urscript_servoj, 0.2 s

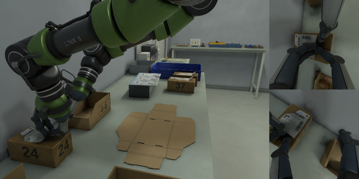R joints -13 33 35 46 -59 29, 709 -3 97, 61 19 -77, 55 -80 23, 126, tips 0 -76 145, 12 74 147, -12 74 147. L joints -7 35 38 16 -83 -4, 681 88 91, 47 -29 -83, -87 -4 -48, 0, tips 0 9 143, 12 -2 144, -12 -3 144. Torso joints 816. Base. Camera 302 514 374, 27 -91 -30, -96 -28 -1
servoj([-0.2207, 0.5808, 0.6191, 0.8073, -1.0346, 0.5086]) # right
rq_move(0) # right
set_thumb([0.000, -0.076, 0.145]) # right
set_index([0.012, 0.074, 0.147]) # right
set_middle([-0.012, 0.074, 0.147]) # right
servoj([-0.1176, 0.6064, 0.6565, 0.2714, -1.4442, -0.0766]) # left
rq_move(255) # left
set_thumb([0.000, 0.009, 0.143]) # left
set_index([0.012, -0.002, 0.144]) # left
set_middle([-0.012, -0.003, 0.144]) # left
set_torso([0.816])
set_base([0.000, 0.000, 0.0000])

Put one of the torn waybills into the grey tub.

servoj([-0.2336, 0.5813, 0.6002, 0.7737, -1.0010, 0.5118]) # right
set_thumb([0.000, -0.074, 0.146]) # right
servoj([-0.1153, 0.6047, 0.6942, 0.2702, -1.4798, -0.0683]) # left
set_thumb([0.000, -0.013, 0.131]) # left
set_index([0.012, 0.011, 0.136]) # left
set_middle([-0.012, 0.013, 0.135]) # left
